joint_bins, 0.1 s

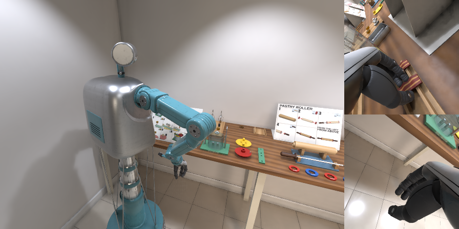R joints 0 85 -82 130 -29 -49 110, 129 -348 859, -18 0 -98, 98 0 -18, 24, tips 15 27 125, 21 67 126, 4 67 125. L joints 53 36 -61 51 101 -58 -76, 528 265 893, 0 0 -100, -32 95 0, 20, tips 15 -29 124, 21 -63 126, 4 -63 125. Torso joints 438. Base. Camera -479 -867 1585, 67 63 -38, 68 -73 -1

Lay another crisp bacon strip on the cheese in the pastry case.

128 128 128 128 128 128 128 64 128 128 128 128 128 128 128 128 128 128 128 128 128 128 128 128 12 128 128 128 128 128 128 128 128 128 128 128 128 128
